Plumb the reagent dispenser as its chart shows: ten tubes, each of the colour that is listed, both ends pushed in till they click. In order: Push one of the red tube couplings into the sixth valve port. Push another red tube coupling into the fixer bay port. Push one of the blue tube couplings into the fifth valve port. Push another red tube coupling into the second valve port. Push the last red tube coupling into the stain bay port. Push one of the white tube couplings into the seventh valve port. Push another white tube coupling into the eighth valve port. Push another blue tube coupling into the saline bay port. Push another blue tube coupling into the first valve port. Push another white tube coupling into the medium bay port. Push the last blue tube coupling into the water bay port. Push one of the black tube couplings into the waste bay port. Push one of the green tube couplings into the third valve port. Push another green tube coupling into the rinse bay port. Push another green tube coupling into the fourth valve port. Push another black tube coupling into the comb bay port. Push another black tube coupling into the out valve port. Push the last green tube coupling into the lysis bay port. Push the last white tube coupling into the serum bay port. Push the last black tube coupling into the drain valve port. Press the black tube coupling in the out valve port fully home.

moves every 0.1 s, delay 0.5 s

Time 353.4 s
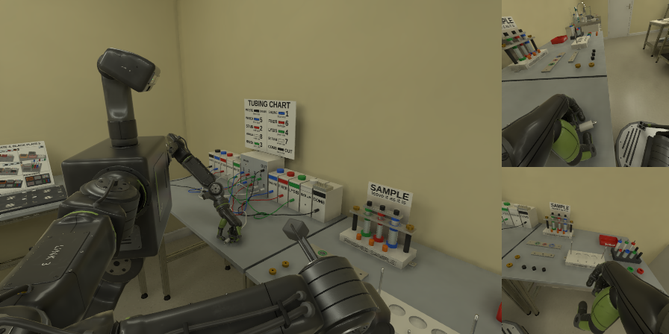C516 R532589343483590540592500539017t517524607i517569607m506543574r490540566l479539560e447549290 L473644492481590461410500544010t517471606i518436608m507457574r490460566l479461559e409558555

Lt500499499i500502498
Lt501495497i501505496m500500498r500500498l500500498
Lt502491495i502509494m500500497r500500497
Lt502490495i502509495m500500497r500500497l501500497
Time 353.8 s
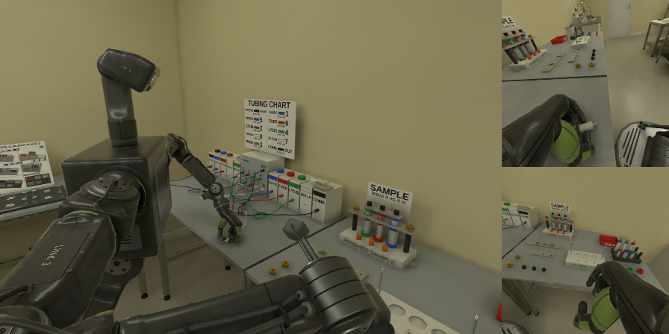C516 R532589343483590540592500539017t517524607i517569607m506543574r490540566l479539560e447549290 L473644492481590461410500544004t517468606i518442608m507457574r490460566l479461559e409558555

Lt501490495i502511495m500500497r500500497
Lm500500497r500500497l501499498
Lm500500497r500500497l500500498
Lm500500497r500500497l500500498
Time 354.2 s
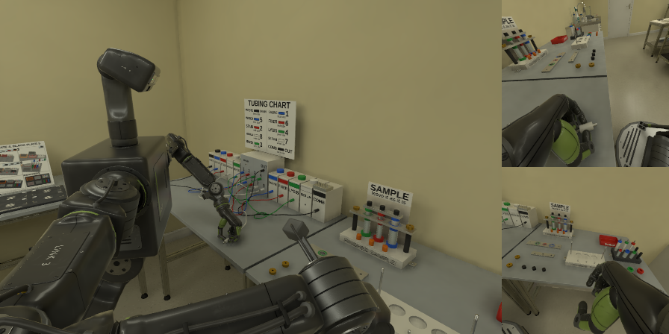C516 R532589343483590540592500539017t517524607i517569607m506543574r490540566l479539560e447549290 L473644492481590461410500544002t517467606i519443607m507457573r490460565l479461558e409558555

hold
Lm500500497r500499498l500499498
L500499500
Lm500500497r500499498l500499498
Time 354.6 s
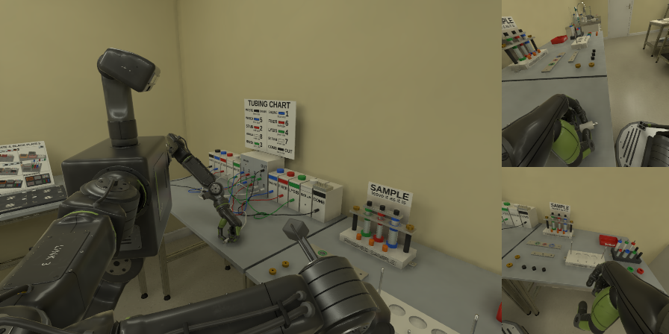C516 R532589343483590540592500539017t517524607i517569607m506543574r490540566l479539560e447549290 L473644492481590461410500544002t518466606i521443608m507457569r490460561l479460555e409558555

hold
L499499500
Lm500499499r499499499l500499499
hold
